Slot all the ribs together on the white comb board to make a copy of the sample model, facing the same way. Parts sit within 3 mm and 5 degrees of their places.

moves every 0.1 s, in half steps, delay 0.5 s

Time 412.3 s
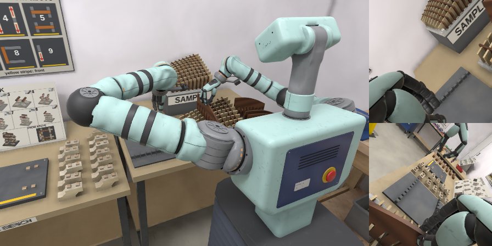C531 R529617497494600498406493467002t513531605i519544606m503546605e617603488 L477606457500600501540501408012t513473605i518449605m503448605e446560371

R503506498
R503508498
R502508499
R502506499
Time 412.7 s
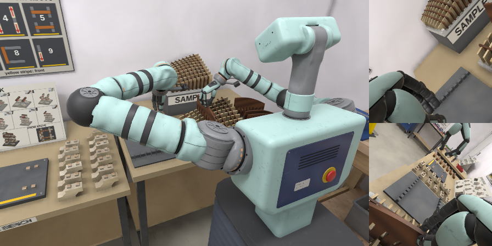C531 R529619497494600498406493467002t513531605i519544606m503546605e617604488 L477606457500600501540501408012t513473605i518449605m503448605e446560371

R502506499
R502504499
hold
hold
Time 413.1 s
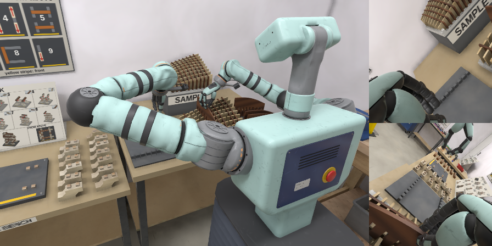C531 R529621497494600498406493467002t513531605i519544606m503546605e618605488 L477606457500600501540501408012t513473605i518449605m503448605e446560371

hold
hold
R502496496
hold
